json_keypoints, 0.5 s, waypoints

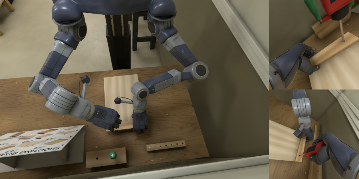R 497 -70 225, -3 -2 -100, 27 96 -2, 35, tips 12 20 124, 20 70 125, 4 70 125, -13 70 121, -28 65 110. L 493 49 56, -8 -3 -100, -100 2 8, 33, tips 15 -22 124, 23 -70 125, 4 -70 125, -12 -70 121, -28 -66 109. Base. Camera 669 5 819, -46 7 -89, 11 99 2
{"right": {"points": [500.1, -68.4, 345.2, 489.3, -96.8, 225.9, 504.1, -43.7, 224.7], "thumb": [12.4, 19.9, 123.9], "index": [19.6, 70.0, 125.3], "middle": [3.9, 70.0, 125.4], "ring": [-12.6, 70.1, 121.4], "little": [-27.5, 65.2, 109.5]}, "left": {"points": [502.5, 52.7, 175.5, 466.2, 49.6, 58.1, 519.4, 48.4, 53.8], "thumb": [15.4, -21.6, 124.3], "index": [22.5, -70.0, 125.4], "middle": [3.9, -69.9, 125.4], "ring": [-12.3, -69.6, 121.5], "little": [-27.7, -65.7, 109.3]}, "base": [0.0, 0.0, 0.000]}

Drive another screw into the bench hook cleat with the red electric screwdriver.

{"right": {"points": [501.7, -68.9, 331.6, 491.6, -91.6, 212.4, 502.4, -51.8, 211.1], "thumb": [19.3, 66.3, 104.2], "index": [20.3, 44.3, 116.7], "middle": [4.2, 54.4, 119.8], "ring": [-11.4, 63.4, 119.2], "little": [-27.5, 65.1, 109.5]}, "left": {"points": [503.1, 52.1, 173.3, 473.9, 48.9, 55.3, 512.2, 47.9, 52.1], "thumb": [18.2, -65.9, 105.2], "index": [20.2, -43.9, 116.4], "middle": [4.4, -55.8, 121.0], "ring": [-12.0, -63.4, 119.7], "little": [-27.6, -65.5, 109.3]}, "base": [-0.6, 0.3, 0.000]}
